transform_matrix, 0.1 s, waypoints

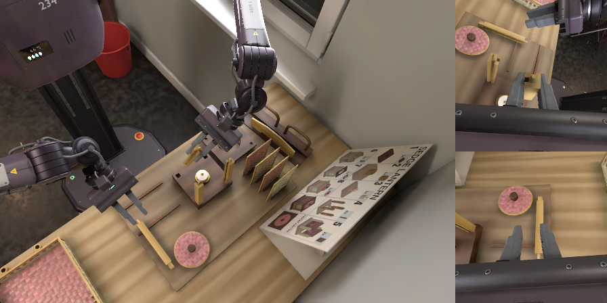R 501 -60 133, 73 11 -67, 11 -99 -5, 25. L 484 138 214, -8 -74 -67, -94 -17 30, 17. Base. Camera 786 -75 943, -31 34 -89, 64 76 7
right matrix: 0.670 0.109 0.734 0.501 0.037 -0.993 0.114 -0.060 0.741 -0.049 -0.670 0.133; gripper: 0.025
left matrix: 0.336 -0.938 -0.082 0.484 -0.656 -0.170 -0.736 0.138 0.676 0.301 -0.672 0.214; gripper: 0.017
base: 0.000 0.000 0.000

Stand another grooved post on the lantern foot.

right matrix: 0.757 0.024 0.653 0.504 0.021 -1.000 0.012 -0.065 0.653 0.004 -0.757 0.092
left matrix: 0.128 -0.991 -0.038 0.455 -0.701 -0.063 -0.711 0.181 0.702 0.117 -0.702 0.195; gripper: 0.000
